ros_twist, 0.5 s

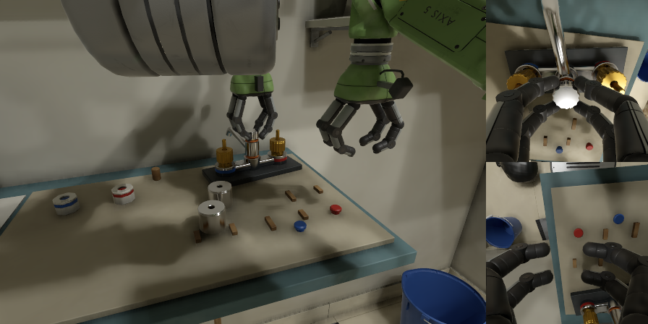R 383 -119 138, 0 0 -100, 0 100 0, 35, tips 19 -26 131, 18 25 131, -18 24 130, -18 -25 131. L 606 10 118, 0 0 -100, 13 -99 0, 17, tips 19 16 146, 18 -17 147, -18 -16 147, -18 17 147. Base. Camera -35 187 336, 89 -21 -41, -24 -97 -3

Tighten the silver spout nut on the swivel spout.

right_twist: {linear: {x: 0.000, y: 0.001, z: 0.000}, angular: {x: 0.00, y: 0.00, z: 0.00}}
right_gripper: {position: 0.035}
right_thumb: {thumb_x: 0.000, thumb_y: 0.000, thumb_z: 0.000}
right_index: {index_x: 0.000, index_y: 0.000, index_z: 0.000}
right_middle: {middle_x: 0.000, middle_y: 0.000, middle_z: 0.000}
right_ring: {ring_x: 0.000, ring_y: 0.000, ring_z: 0.000}
left_twist: {linear: {x: 0.000, y: 0.003, z: 0.000}, angular: {x: 0.00, y: 0.01, z: -0.53}}
left_gripper: {position: 0.000}
left_thumb: {thumb_x: 0.000, thumb_y: -0.051, thumb_z: -0.031}
left_index: {index_x: 0.000, index_y: 0.075, index_z: -0.051}
left_middle: {middle_x: 0.000, middle_y: 0.073, middle_z: -0.050}
left_ring: {ring_x: 0.000, ring_y: -0.075, ring_z: -0.050}
cmd_vel: {linear: {x: 0.000, y: 0.000}, angular: {z: 0.000}}
